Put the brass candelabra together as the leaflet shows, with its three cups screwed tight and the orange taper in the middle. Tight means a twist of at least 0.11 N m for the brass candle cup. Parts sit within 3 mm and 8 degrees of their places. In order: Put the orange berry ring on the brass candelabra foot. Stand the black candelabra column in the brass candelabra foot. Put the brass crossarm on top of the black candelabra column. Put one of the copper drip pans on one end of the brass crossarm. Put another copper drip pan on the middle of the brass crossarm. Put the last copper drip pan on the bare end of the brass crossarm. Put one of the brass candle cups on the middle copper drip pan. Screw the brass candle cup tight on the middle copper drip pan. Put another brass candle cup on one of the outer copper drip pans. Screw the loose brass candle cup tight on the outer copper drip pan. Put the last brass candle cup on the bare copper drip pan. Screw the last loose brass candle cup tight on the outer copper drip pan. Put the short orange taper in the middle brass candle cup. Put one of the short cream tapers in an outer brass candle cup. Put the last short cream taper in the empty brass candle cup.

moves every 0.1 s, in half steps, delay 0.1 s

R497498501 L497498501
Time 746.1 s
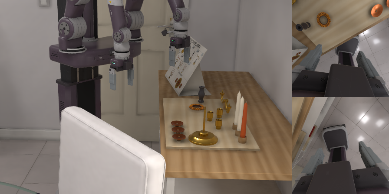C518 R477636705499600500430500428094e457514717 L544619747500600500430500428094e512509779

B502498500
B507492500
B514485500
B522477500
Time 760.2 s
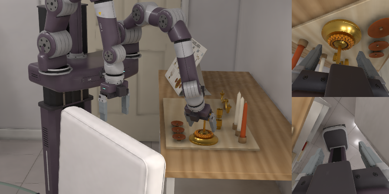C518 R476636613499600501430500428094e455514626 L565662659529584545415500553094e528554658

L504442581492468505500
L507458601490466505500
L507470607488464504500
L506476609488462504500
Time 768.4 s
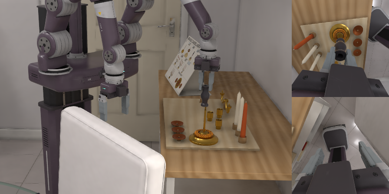C518 R476636613499600500430500428094e455514625 L565622657500600500405500531028e525516686

L505508517
L501506509
hold
hold
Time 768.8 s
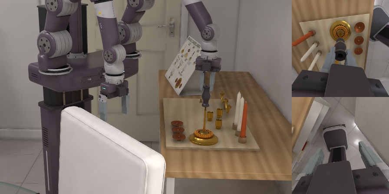C518 R476636613499600500430500428094e455514625 L566624661500600500405500531028e526517688

hold
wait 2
L499500502
L499504502
L499514502
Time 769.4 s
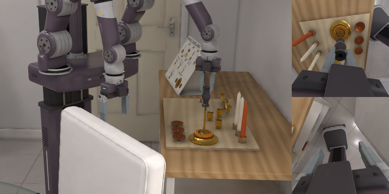C518 R476636613499600500430500428094e455514625 L566624661500600500405500531028e526517688

L497526501
L497540501
L497550501
L497564501
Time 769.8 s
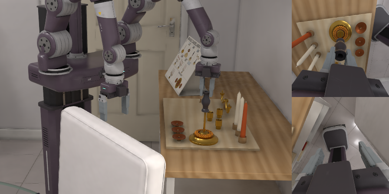C518 R476636613499600500430500428094e455514625 L566633661499600500405499531028e530522685

Re499500502 L497574501e534542476
L497574501
L497568501
L497550501
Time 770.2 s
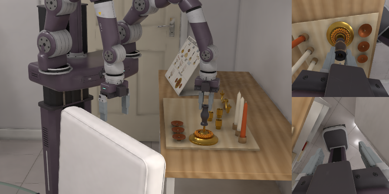C518 R476636613499600500430500428094e455514626 L566648661499600500405499531028e537532681

L497532501
L497514501
hold
hold
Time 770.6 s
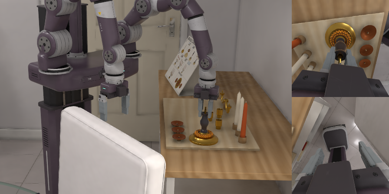C518 R476636613499600500430500428094e455514626 L566653661500600500405500531028e538535680

hold
L497498501500500500520
hold
hold
hold
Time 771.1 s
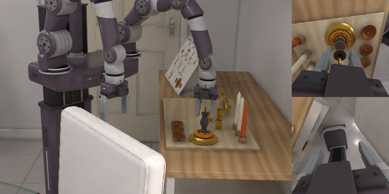C518 R476636613499600500430500428094e455514626 L566653661500600500405500531048e538535680

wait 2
L497486501
L500474506
L512476532500498500500
L523486560500496500500
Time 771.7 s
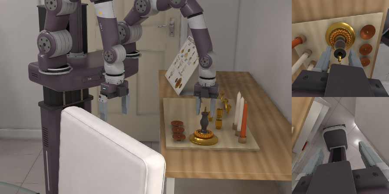C518 R476636613499600500430500428094e455514626 L566650661500600500405500531048e537533681

L533496585500494500500
L537500595500492500500
L538502599500490500500
L537504601503490499496
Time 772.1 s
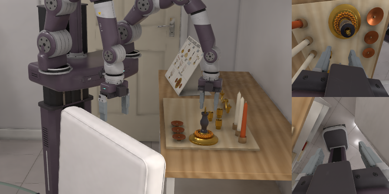C518 R476636613499600500430500428094e455514626 L574649679499600499403500526048e543532695

L538506599503490499500
L540506600503492499500
L538506599503490499500
L540506600501490498500
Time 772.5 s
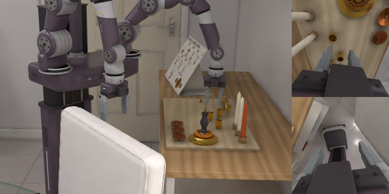C518 R476636613499600501430500428094e455514626 L583651700499600499402500519044e548534708

L540508600501490498500
L538508599503490499500
L538508599503490499500
L538510599503490499500
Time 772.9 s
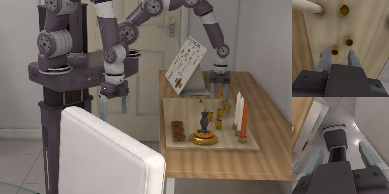C518 R476636614499600500430500428094e455514626 L591653721500600499401500512044e552539721

L538510599503490499500
L538512599503492499500
L538514599501492498500
L537516595501492498500
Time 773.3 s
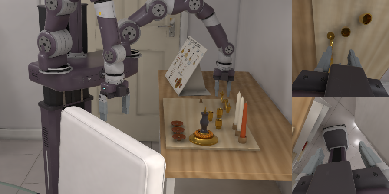C518 R476636614499600500430500428094e455514625 L600655742500600499400500506044e554548734

L530518579503494499500
L520518556503496499500
L510510529
hold
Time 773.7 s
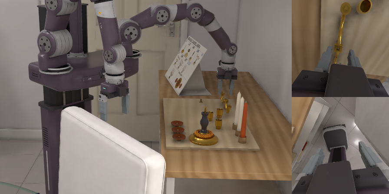C518 R476636614499600500430500428094e455514625 L606659757499600499400499502044e556557741

hold
hold
hold
hold
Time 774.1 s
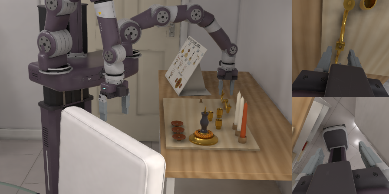C518 R476636613499600500430500428094e455514625 L606659757500600500400500501044e556557741

L499518497
L500536496
L499540497500502500500
L498530499
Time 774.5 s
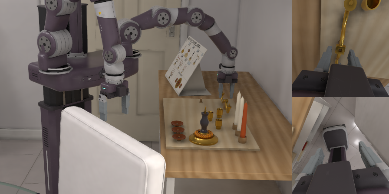C518 R476636614499600500430500428094e455514625 L606665756500600500400500502044e557562741

L498516499
hold
hold
L497496501500500500460
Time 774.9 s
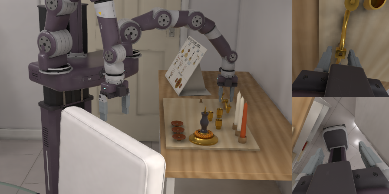C518 R476636614499600500430500428094e455514625 L606668756500600500400500502044e557564741

L497498501500500500460
L497498501500500500471
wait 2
L496488499
L496478499
